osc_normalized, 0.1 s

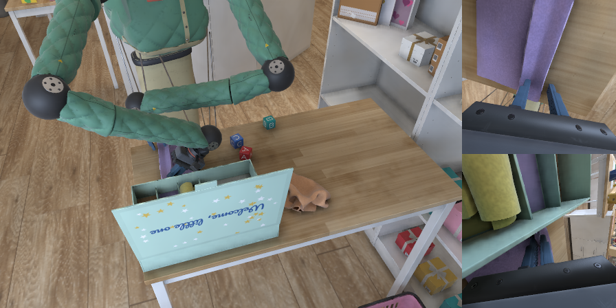R 576 -194 22, -11 -71 -69, -11 -68 72, 7. L 383 -188 19, 3 18 -98, -15 -97 -18, 34. Base. Camera 1492 -335 962, -67 28 -68, 42 91 -4

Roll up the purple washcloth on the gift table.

[-0.002, -0.006, 0.001, 0.108, -0.018, -0.001, 0.86, 0.000, 0.000, 0.000, 0.000, 0.000, 0.000, 0.38, 0.000, 0.000, 0.000]
